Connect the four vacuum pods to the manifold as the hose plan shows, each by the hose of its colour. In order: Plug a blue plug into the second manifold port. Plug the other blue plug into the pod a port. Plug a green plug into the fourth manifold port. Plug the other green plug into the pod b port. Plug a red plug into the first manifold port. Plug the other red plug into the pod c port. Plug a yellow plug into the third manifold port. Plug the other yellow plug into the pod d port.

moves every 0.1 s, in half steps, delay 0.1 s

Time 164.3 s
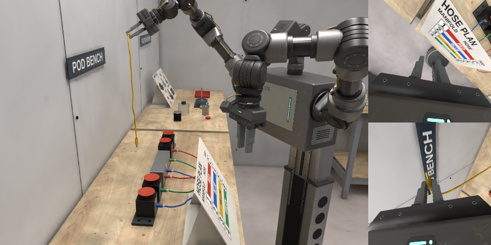C519 R439521607417552478552585508014e525512666 L545591457500600500458500591028e606516449

hold
hold
hold
hold
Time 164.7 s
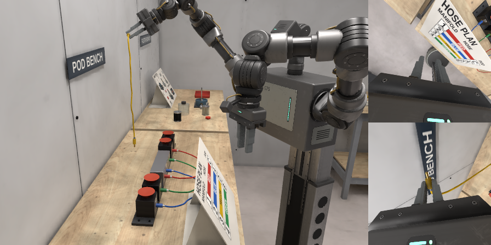C519 R439521607417552478552585508014e525512666 L545591457500600500458500591028e606516449

hold
hold
B500500496
B500500486
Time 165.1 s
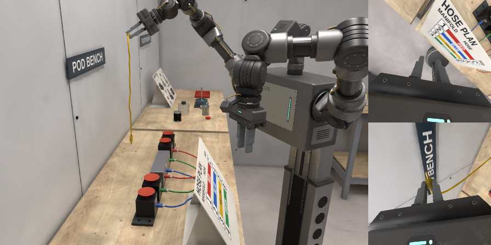C519 R439521607417552478552585508014e525512666 L545591457500600500458500591028e606516449

B500500472
R501500507 L498498504 B500500459
L497498507 B500500447
R501500509 B500500438
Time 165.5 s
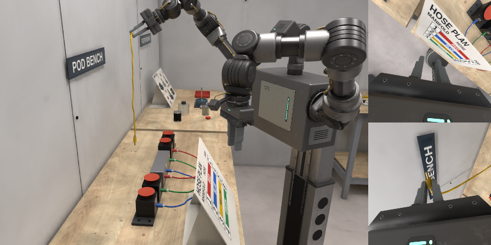C519 R442521621416552485552585504014e532512674 L536591463500600501465499594028e597516451

R500500506 B500500431
B500500428
L500500500 B500500427
B500500427
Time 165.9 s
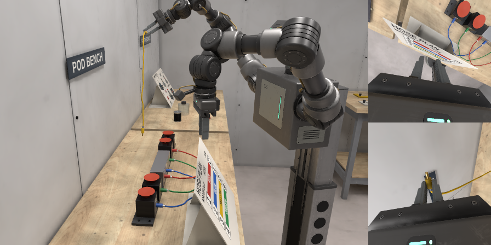C519 R454521659415552502552585493014e553512691 L514591485500600500485500599028e571516460

R502498500500502500500 B500500431
B500500439
B500500447
R500498494 L502500496 B500500459
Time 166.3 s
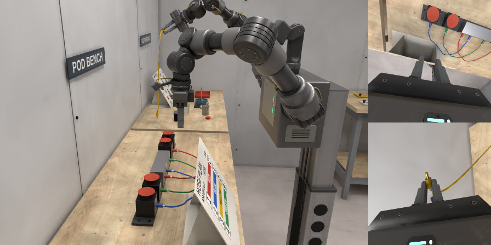C519 R475521693417552520549585482014e579512704 L497591510500600500506500600028e547516474

L502500494 B500500471
L501500494 B500500484
R497500492 L501500494
R497500494
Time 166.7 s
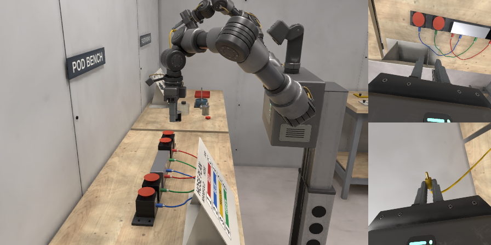C519 R486521707419552528547585477014e590512708 L491591523500600500515500599028e538516482

hold
R500498500500498500500
hold
R502500502
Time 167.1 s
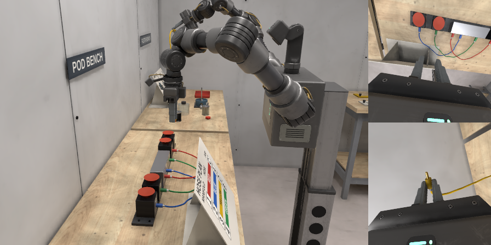C519 R485521706419552528547585478014e590512708 L491591522500600500515500599028e538516482

hold
hold
hold
hold
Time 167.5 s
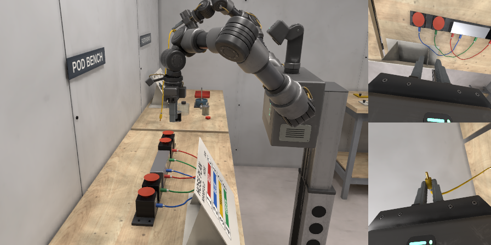C519 R486521706419552527548585478014e590512708 L491591522500600500515500599028e538516481

hold
hold
hold
hold
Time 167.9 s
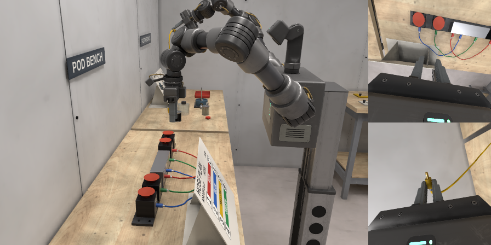C519 R486521706419552527548585478014e590512708 L491591522500600500515500599028e538516481

hold
hold
hold
hold
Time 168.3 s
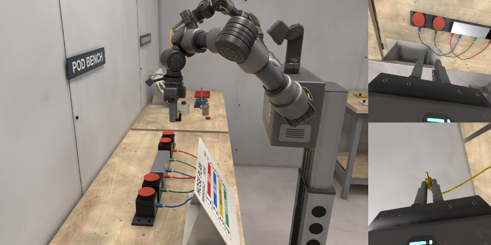C519 R486521706419552527548585478014e590512708 L491591522500600500515500599028e538516481

hold
hold
hold
hold
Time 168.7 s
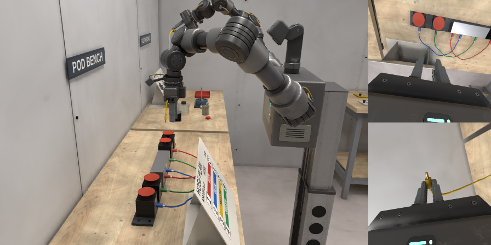C519 R486521706419552527548585478014e590512708 L491591522500600500515500599028e538516481

hold
hold
hold
hold
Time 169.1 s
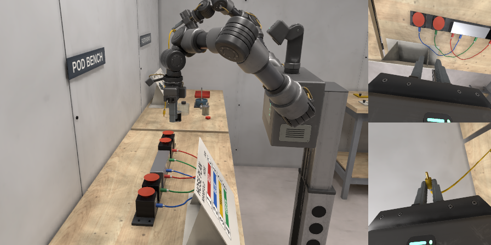C519 R486521706419552527548585478014e590512708 L491591522500600500515500599028e538516481

hold
hold
hold
hold
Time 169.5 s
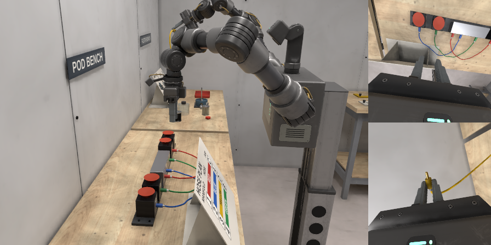C519 R486521706419552527548585478014e590512708 L491591522500600500515500599028e538516481

hold
hold
hold
hold
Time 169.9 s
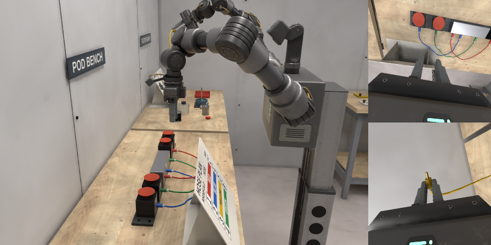C519 R486521706419552527548585478014e590512708 L491591522500600500515500599028e538516481

hold
hold
hold
hold
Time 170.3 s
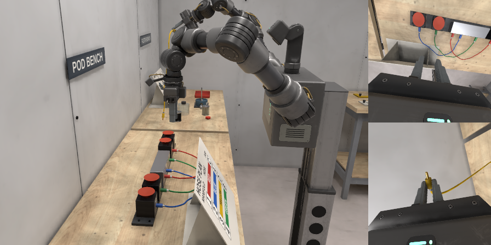C519 R486521706419552527548585478014e590512708 L491591522500600500515500599028e538516481

hold
hold
hold
hold
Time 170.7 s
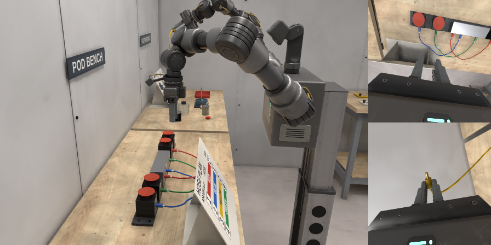C519 R486521706419552527548585478014e590512708 L491591522500600500515500599028e538516481

hold
hold
hold
hold
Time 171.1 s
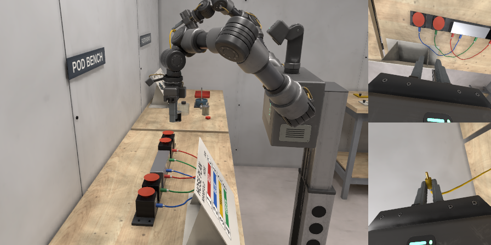C519 R486521706419552527548585478014e590512708 L491591522500600500515500599028e538516481

hold
hold
hold
hold
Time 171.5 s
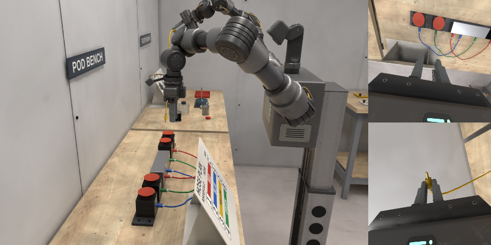C519 R486521706419552527548585478014e590512708 L491591522500600500515500599028e538516481

hold
hold
hold
hold
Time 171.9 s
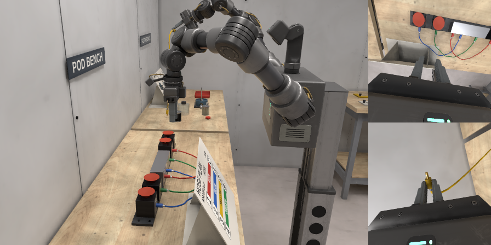C519 R486521706419552527548585478014e590512708 L491591522500600500515500599028e538516481

hold
hold
hold
hold
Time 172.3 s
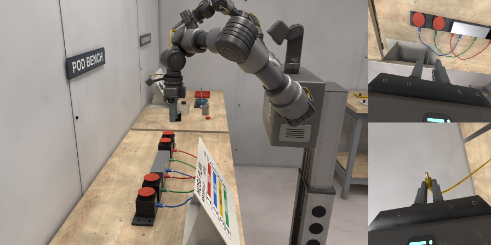C519 R486521706419552527548585478014e590512708 L491591522500600500515500599028e538516481

hold
hold
hold
hold
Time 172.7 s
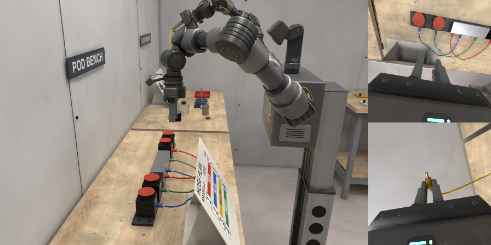C519 R486521706419552527548585478014e590512708 L491591522500600500515500599028e538516481

R502500498500496500500
R504500497500492500500
R505500495500486498500
R507500495502482498500
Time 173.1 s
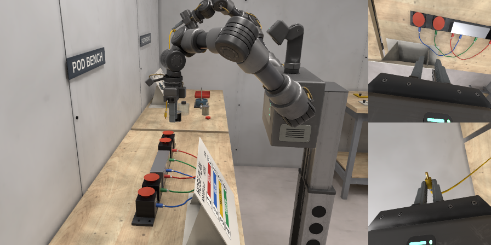C519 R486521706419552525548585479014e591513709 L491591522500600500515500599028e538516481

R511502492502476498500
R513502490499472496500
R512502488501472496500
R512502488501472496500
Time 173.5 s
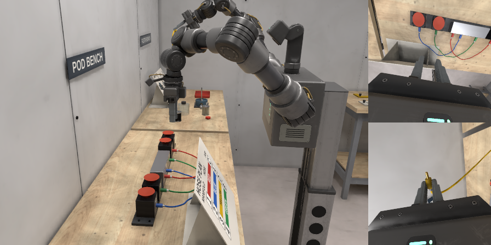C519 R488521704417554512553584488014e593516713 L491591522500600500515500599028e538516481

R511502488502472498500
R511502490502472498500
R513502490503470495500
R513502490503470495500
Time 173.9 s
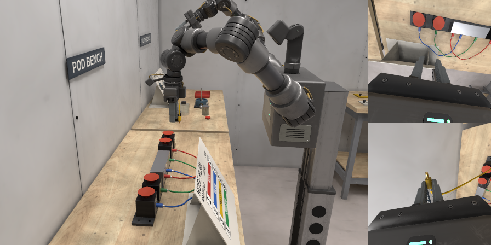C519 R490522702417556496556583501014e595519716 L491591522500600500515500599028e538516481

R513504490504472497500
R515504492504472497500
R517504492506472497500
R517504492508474497500
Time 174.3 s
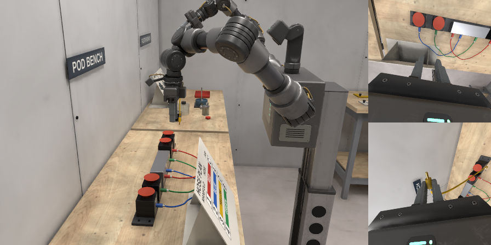C519 R493523700421558480556581516014e596520717 L491591522500600500515500599028e538516481

R517506492508474497500e505492495
R517506490510474497500
R517508492512474498500
R517508492514476500500
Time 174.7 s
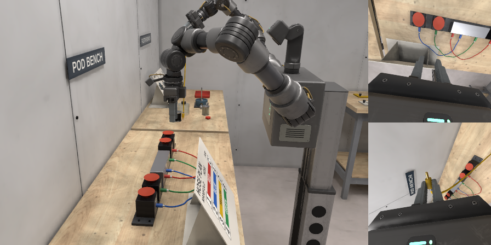C519 R497524699428562469553579531014e596519717 L491591522500600500515500599028e538516481

R517510494516478500500
R517510494518478501500
R516512496518478501500
R514516496519480503500
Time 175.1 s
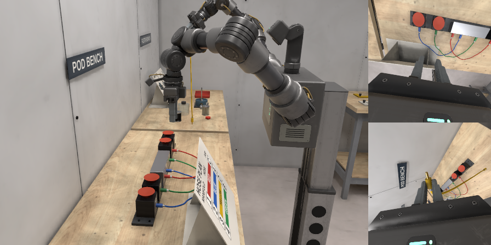C519 R500526697433565464546574549014e597518716 L491591522500600500515500599028e538516481

R513518494521480503500
R514518496521480503500
R514520496519478503500
R514520496519478503500
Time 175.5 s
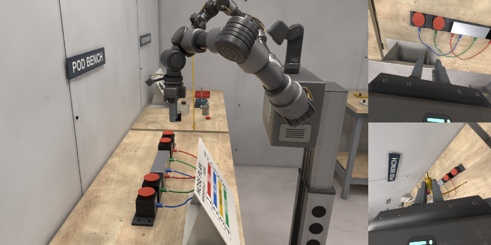C519 R503530697437569465536566566014e599517716 L491591522500600500515500599028e538516481

R514522498518480501500
R514524496518478501500
R513526494516478500500
R515530494516478500500
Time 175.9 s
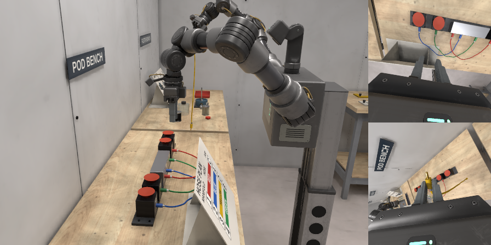C519 R506534696441573464523557579014e600518717 L491591522500600500515500599028e538516481

R513530494514480500500
R510528497512484498500
R506522499508488499500
R502516498504492499500
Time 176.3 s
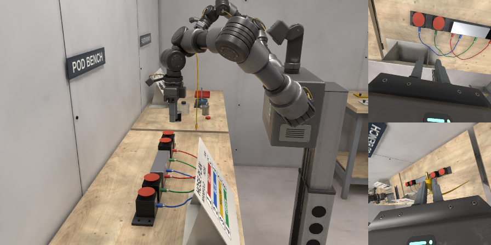C519 R508541695447577464511548587014e600519718 L491591522500600500515500599028e538516481

R500508498
R500502500502500500500
hold
hold
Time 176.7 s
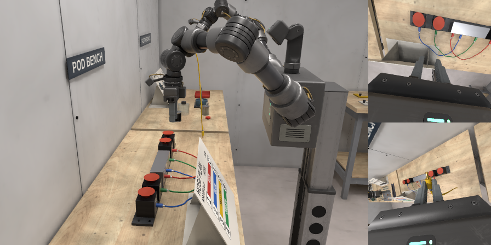C519 R508543695448578464508546588014e600519718 L491591522500600500515500599028e538516481

hold
hold
hold
hold
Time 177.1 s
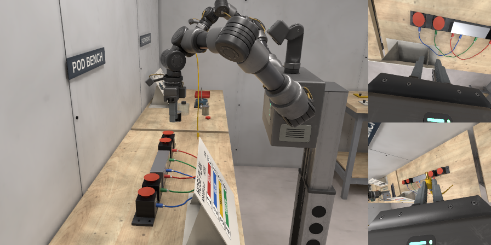C519 R509543695448578465508546589014e600519718 L491591522500600500515500599028e538516481

hold
hold
hold
hold
